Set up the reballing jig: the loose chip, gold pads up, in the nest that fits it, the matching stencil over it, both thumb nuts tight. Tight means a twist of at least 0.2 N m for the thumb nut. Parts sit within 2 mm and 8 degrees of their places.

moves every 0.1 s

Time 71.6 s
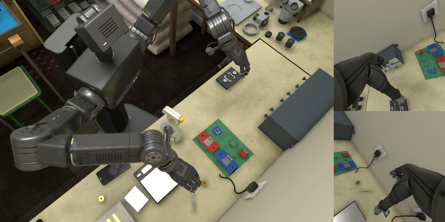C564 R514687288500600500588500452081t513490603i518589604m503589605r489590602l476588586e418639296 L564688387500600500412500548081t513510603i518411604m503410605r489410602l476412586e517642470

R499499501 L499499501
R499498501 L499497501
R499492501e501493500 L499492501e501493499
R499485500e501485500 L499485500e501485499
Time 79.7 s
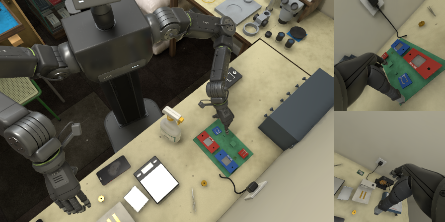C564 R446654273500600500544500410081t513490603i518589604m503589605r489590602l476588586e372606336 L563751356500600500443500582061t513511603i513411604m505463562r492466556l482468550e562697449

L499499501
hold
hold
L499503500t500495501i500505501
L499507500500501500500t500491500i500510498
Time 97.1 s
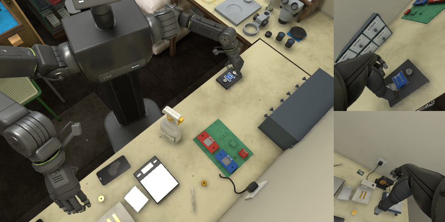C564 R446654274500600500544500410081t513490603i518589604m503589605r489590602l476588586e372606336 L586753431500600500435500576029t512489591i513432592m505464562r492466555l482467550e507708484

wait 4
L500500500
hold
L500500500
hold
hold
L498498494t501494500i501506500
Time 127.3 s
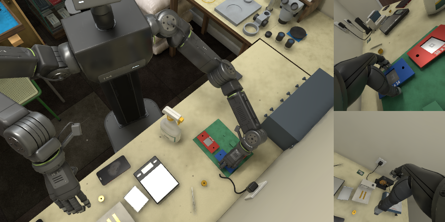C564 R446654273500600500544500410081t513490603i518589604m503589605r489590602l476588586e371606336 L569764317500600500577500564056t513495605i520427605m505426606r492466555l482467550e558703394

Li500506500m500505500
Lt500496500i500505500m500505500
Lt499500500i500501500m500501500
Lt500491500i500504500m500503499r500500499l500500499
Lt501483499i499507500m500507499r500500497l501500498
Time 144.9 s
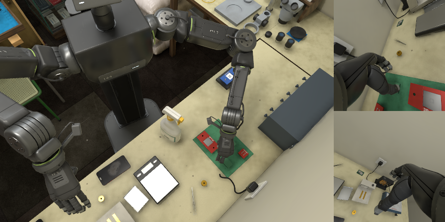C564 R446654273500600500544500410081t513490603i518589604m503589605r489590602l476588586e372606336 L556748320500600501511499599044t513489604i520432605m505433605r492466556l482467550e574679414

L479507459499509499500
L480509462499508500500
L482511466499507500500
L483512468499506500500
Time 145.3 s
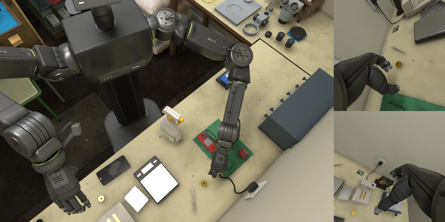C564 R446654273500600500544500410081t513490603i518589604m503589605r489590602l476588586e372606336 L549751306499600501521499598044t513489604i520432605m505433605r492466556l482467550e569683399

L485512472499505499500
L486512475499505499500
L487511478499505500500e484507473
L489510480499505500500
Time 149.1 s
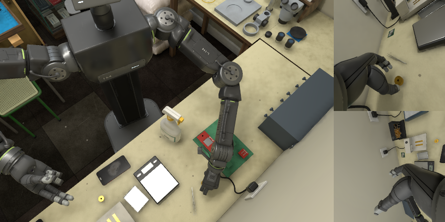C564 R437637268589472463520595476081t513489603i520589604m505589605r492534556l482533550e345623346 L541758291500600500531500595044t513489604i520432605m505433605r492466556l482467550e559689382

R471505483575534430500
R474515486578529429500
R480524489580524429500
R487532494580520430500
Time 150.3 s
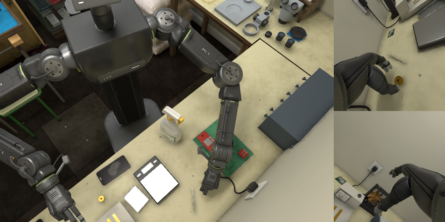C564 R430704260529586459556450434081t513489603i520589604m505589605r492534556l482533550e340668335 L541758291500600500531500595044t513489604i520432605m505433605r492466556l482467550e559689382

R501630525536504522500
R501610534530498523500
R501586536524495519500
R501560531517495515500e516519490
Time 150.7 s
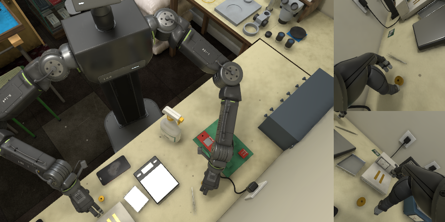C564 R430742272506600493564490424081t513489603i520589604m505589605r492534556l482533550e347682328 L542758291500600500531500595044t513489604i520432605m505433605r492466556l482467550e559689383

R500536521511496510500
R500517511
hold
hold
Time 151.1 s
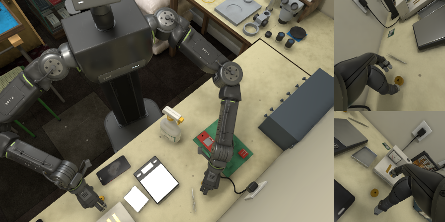C564 R430749276500600500566500425081t513489603i520589604m505589605r492534556l482533550e350684327 L541758291500600500531500595044t513489604i520432605m505433605r492466556l482467550e559689382

hold
R500499501
hold
hold
R499498502
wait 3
R501502502t500502501i500495501m500498500 L500501502
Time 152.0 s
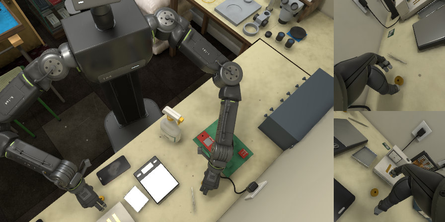C564 R430749276500600500566500425081t513489603i520589604m505589605r492534556l482533550e350684327 L541758291500600500531500595044t513489604i520432605m505433605r492466556l482467550e559689382

R501505502t500507501i500490501m500492500 L500504502
R501508502t500511501i500486501m500488500 L500506503
R501509502t500512501i500488500m500488500 L499508503
R501511502t500512500i500489500m500488500 L500509503
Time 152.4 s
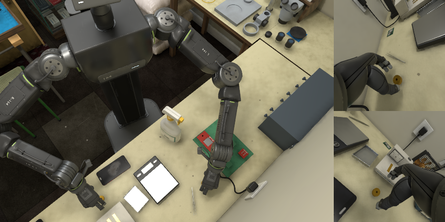C564 R430751276500600500566500425065t513500605i520575606m505579605r492534556l482533550e350686327 L541760292500600500531500595044t513489604i520432605m505433605r492466556l482467550e559690383

R501512502t500511500i500496500m500489500 L500510502
R501512501t500505500i500495500m500495500 L500511502
R501512500i500500499 L500511501
R500511500t500509499i500494499m500496499r500500499l500500499 L500509501
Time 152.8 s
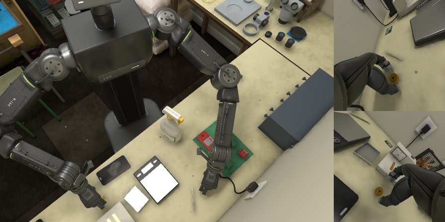C564 R430756276500600500566500425048t513508605i520569605m505570605r492534556l482533550e351688327 L541764292500600500531500595044t513489604i520432605m505433605r492466556l482467550e557692382

R500509501t500501500i500499500m500498500l500500501 L500506501
Rt500506499i500496500m500496499l500500499 L500503501
R500501501t500498500i500501500m500500501l500500501
Ri500501500
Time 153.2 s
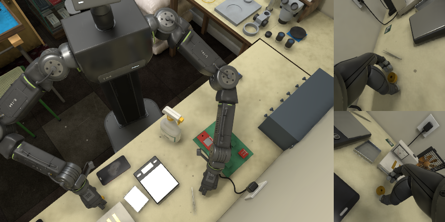C564 R430758276500600500566500425042t513512604i520567605m505567605r492534555l482533550e352689327 L542766292500600500531500595044t513489604i520432605m505433605r492466556l482467550e556693382

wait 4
L500499502
hold
hold
hold
R500502501 L501500502
R500505500
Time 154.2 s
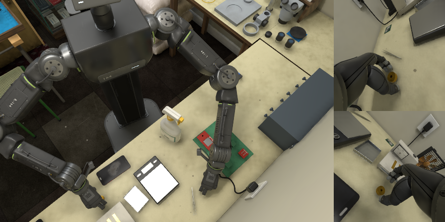C564 R430759276500600500566500425044t513511604i520567605m505568606r492534555l482533550e352689327 L542766292500600500531500595044t513489604i520432605m505433605r492466556l482467550e557693382

R500508500
R501510500
R501512500 L499499502
R501513501 L499500502
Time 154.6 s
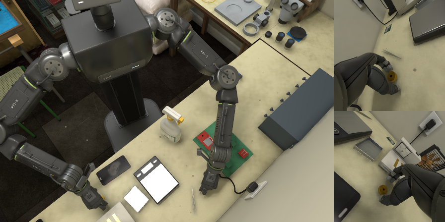C564 R431762275500600500566500425044t513511604i520567605m505567606r492534555l482533550e353691327 L542766292500600500531500595044t513489604i520432605m505433605r492466556l482467550e557693382

R501511501
R500508500 L500500501
R500504500 L500499501
R500502501
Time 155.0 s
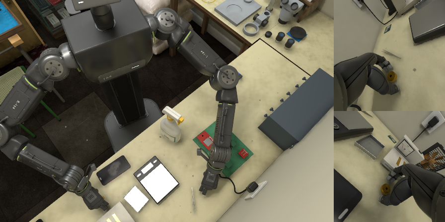C564 R431765275500600500566500425044t513511604i520567605m505567606r492534555l482533550e354693327 L542766292500600500531500595044t513489604i520432605m505433605r492466556l482467550e557693382

hold
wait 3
R499500502 L501498501
hold
hold
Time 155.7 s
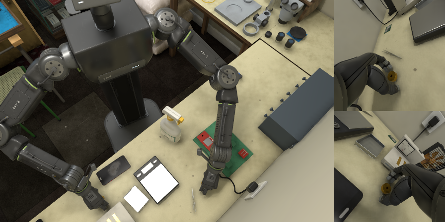C564 R430766276500600500566500425044t513511604i520567605m505567606r492534555l482533550e354693327 L542766292500600500531500595044t513489604i520432605m505433605r492466556l482467550e557693382

R500500501
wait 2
Rt500503500i500497500m500496499 Lt500497500i500503500m500502500
Rt500505500i500495500m500494499 Lt500495500i500505500m500504500
Lt500495500
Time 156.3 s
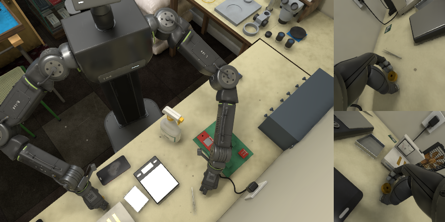C564 R430766275500600500566500425037t513514604i520564605m505563605r492534555l482533550e354693327 L542766292500600500531500595038t513486604i520436605m505435605r492466556l482467550e557693382

Rt500505500i500495500m500495500 Lt500495500i500505500m501504500
Rt500504500i500496500m500496500 Lt500496500i500505500m501504500
Rt500504500i500496500m500496500 Lt500496500m500504500
Rt500504500i500496500m500496500 Lt500497500i500505500m500504500
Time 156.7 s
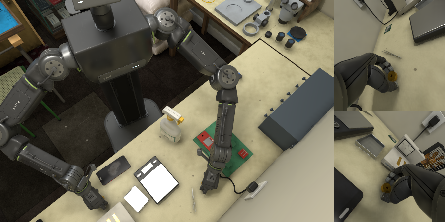C564 R430766275500600500566500425028t513518604i520559605m505558605r492534555l482533550e354693327 L542766292500600500531500595029t513481604i520441605m505440605r492466556l482467550e557693382

Rt500504500i500496500m500496500 Lt500497500i500505500m500504500
Rt500504500i500496500m500496500 Lt500497500m500504500
Rt500504500i500496500m500496500 Lt500496500i500505500m500504500
Rt500499500i500496500m500496500 Li500505500m500504500
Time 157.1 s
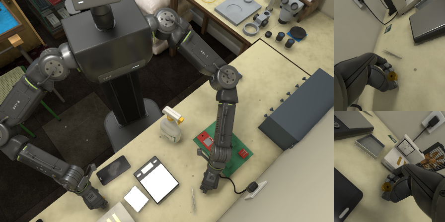C564 R430766275500600500566500425021t513521605i520555605m505555605r492534555l482533550e354693327 L542766292500600500531500595022t513479604i520445606m505444605r492466556l482467550e557693382

Rt500501500i500501500m500499500 Lt500501500i499500500m500504500
Rt500508498i500498499m500498499l500500499 Li500499500m500504501
Rt501517496i499496499m500496498r500500498l500500498 Lt500495499i499504499m500501500
Rt501517495i499493498m500494497l501500498 Lt501487497i499507498m500502498r500500498l500500498
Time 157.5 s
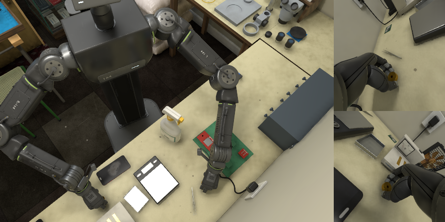C564 R430766275500600500566500425019t513523604i520555605m505555605r492534554l482533549e354693327 L542766292500600500531500595021t513480604i520446606m505446606r492466556l482467550e557693382

Rt501511497i499494499m500494498r500500497l501500498 Li499507498m500502498
Rt501511497i499492498m500493497l501501498 Lt501487497i499507498m500504498r500500497l501500498
Rr500500498 Lt501487497m499505498l501500498
Rr500500498l500500498 Li499508498r500500498
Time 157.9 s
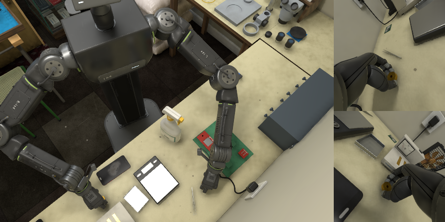C564 R430766275500600500566500425018t513523604i520555605m505554605r492534552l482534547e354693327 L542766292500600500531500595019t512478604i520447605m505446605r492466553l483467548e557693382

Lr500500498l500500498
Ri499493498m499494498r500500498l500500498 Lt502487497m500506498r500500498l500500498
Lt502486496r500500498
Rr500500498l500501498 Lr500500498l500500498
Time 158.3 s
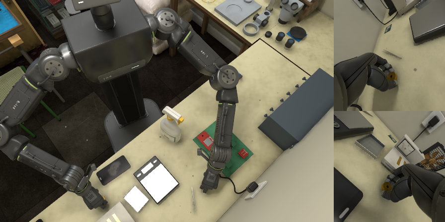C564 R430766275500600500566500425018t513523604i520555605m505554605r492533550l482534545e354693327 L542766292500600500531500595019t513477604i520447606m505446605r492466550l482467546e557693382

Li499508497r500500498
Lt502485496r500499498l500499498
R500496502t500512497r500501499l500501499 L499497502i499509497
R500492502 L499495502m500507497r500499499
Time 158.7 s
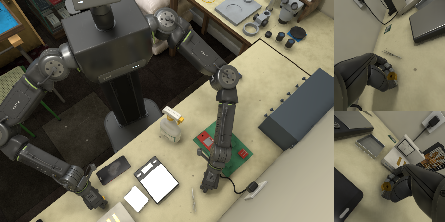C564 R430765276500600500566500425018t513523604i520555605m505554605r492534548l482535544e354693327 L542766292500600500531500595018t513477604i521447605m505446605r492465548l482466544e557693382

R500488501 L499492501t502484495r500499499l500499499
R499486501 L499490501
R499485501500498500500r500501499 L499488501t502483495i498509497
R500485502500496500500 L500487501r500499499
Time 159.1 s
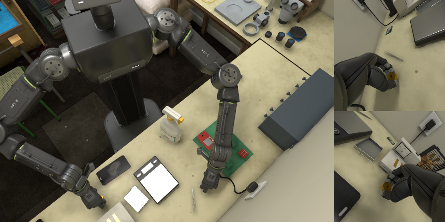C564 R430761276500600500567500426018t513523604i520555605m505554605r492535547l482535543e353691327 L542762292500600500531500595018t513477604i521447605m505446605r492465548l482465543e558692383

R501485504500493500500 L500486502500498500500i498510497
R501486508500490500500 L501486504500495500500
R501485512500488500500 L501486506500492500500e508488504
R502485517500487499500 L502486508500491500500
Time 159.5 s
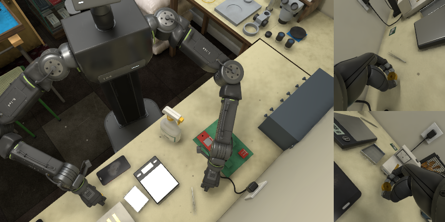C564 R431756278500600499576500435018t513523604i520555605m505554605r492535547l482535543e351687327 L542758293500600500525500597018t513477604i521447605m505446605r492464547l482465543e560689384

R501485520500487500500 L504486511500491500500
R502486523500487500500r499501500 L505486513500491500500
R502487527500487500500t500514496i499492498 L506487516500491500500
R503488530501487500500t501515495i499491497m500493497 L506487517500491500500
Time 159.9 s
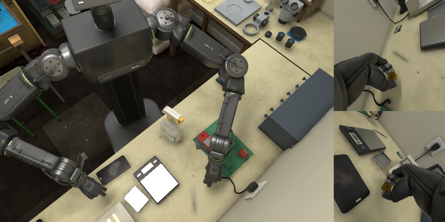C564 R431751286500600499585500447018t512523604i520555605m505554605r491536547l482535543e348683328 L544753298500600500514500599018t513477604i521447605m505446605r492464547l482465543e564685389

R502489533501487500500t501517495 L506488518500491500500
R502490534501488500500m500492497 L507489518500492500500
R502492534500489500500 L507490517500492500500
R503494532500490500500 L506491516500493500500
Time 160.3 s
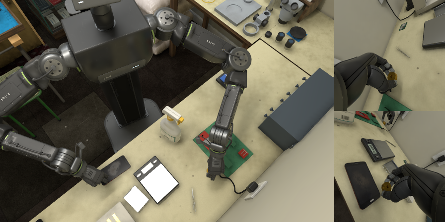C564 R432748298500600499592500460018t512523604i520554605m505553605r491536547l482535543e345679331 L546750303500600499504501600018t513477604i521447605m505446605r492464547l482465543e567683395

R503495529500492500500 L506492515501494500500
R502496525501493500500t501515496m500494498 L505493513501495500500
R501497517t501512497i499494498m500495498 L504495509
hold
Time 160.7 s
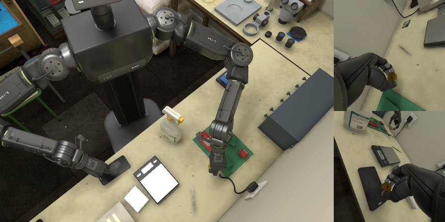C564 R433747305500600500594500467018t512523604i520554605m505553605r491536547l482535543e343678332 L548748307500600500499500600018t513477604i521447605m505446605r492464547l482465543e569682399

hold
Lt503483495
hold
B499500500
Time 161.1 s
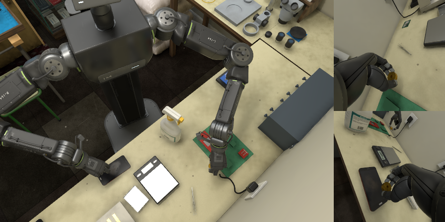C564 R433747305500600500594500467018t512523604i520554605m505553605r491536547l482535543e343678332 L548748307500600501498499600018t513477604i521447605m505446605r492464547l482465543e569682399

B492502508
B478505522
L500498504499500500500 B463507538
B452509549
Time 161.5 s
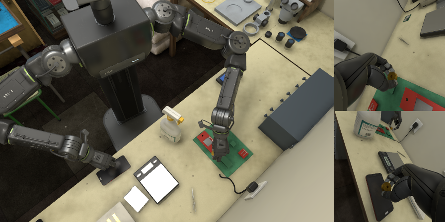C564 R438748312500600501596500473018t512523604i520554605m505553605r491536547l482535543e346677335 L552748321500600501492499600018t513477604i521447605m505446605r492464547l482465543e568682416

R500497506 B446510555
B445510556
B449509552
B459508543
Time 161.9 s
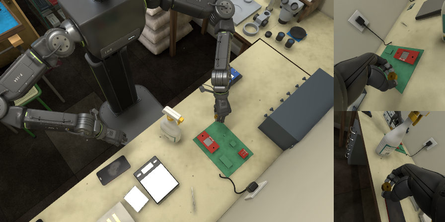C564 R448747339500600500600500490018t512523604i520554605m505553605r491536547l482535543e354678342 L560747369500600500475500597018t513477604i521447605m505446604r492464547l482465543e559682458

B472506529
B487503513
B498504503
B501512499
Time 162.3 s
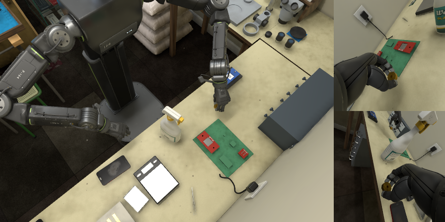C564 R450747344500600500600500494018t512523604i520554605m505553605r491536547l482535543e357678345 L561748378500600500471500596018t513477604i521447605m505446604r492464547l482465543e555682472

L501501499 B501522499
B500532500
Rt502512496i498493498 B500541500
B500549500
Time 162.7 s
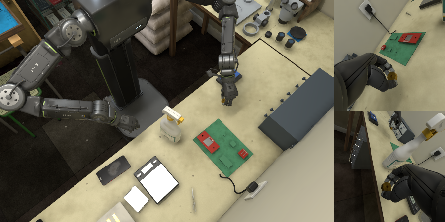C564 R462747355500600500600500494018t513523604i520554605m505553605r491536547l482535543e367678353 L572748388500600500471500596018t513477604i521447605m505446604r492464547l482465543e565682481

B500554500
B500559500
B500564500
B500567500
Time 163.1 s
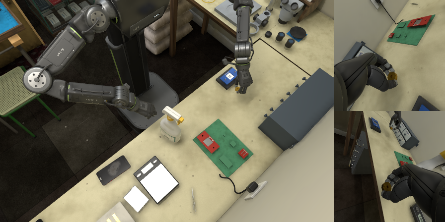C564 R481747371500600500600500494018t513523604i519555605m505553605r491536547l482535543e386678370 L592748405500600500471500596018t513477604i521447605m505446604r492464547l482465543e584682497

B500567500
B500567500
B500566500
B500562500
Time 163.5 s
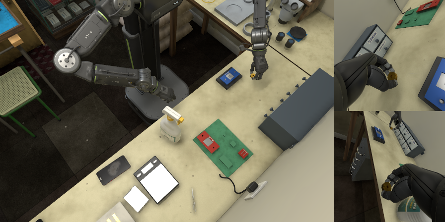C564 R503747391500600500600500494018t513523604i519555605m505553605r491536547l482535543e407678390 L613748425500600500471500596018t513477604i521447605m505446604r492464547l482465543e606682517

B500557500
B500551500
B500545500
Rt500512497i500493498 B500537500
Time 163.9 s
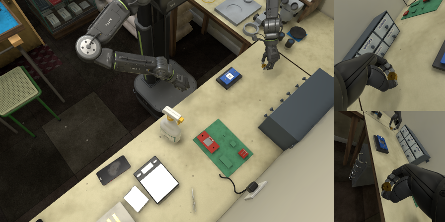C564 R519747406500600500600500494018t513523604i519555605m505553605r491536547l482535543e424678405 L630748439500600500471500596018t513477604i521447605m505446604r492464547l482465543e623682532

B500527500
B500517500
B500508500
hold
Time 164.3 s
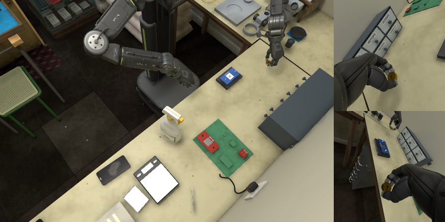C564 R524747410500600500600500494018t513523604i520554605m505553605r491536547l482535543e430678410 L634748443500600500471500596018t513477604i521447605m505446604r492464547l482465543e629682537

hold
hold
hold
hold
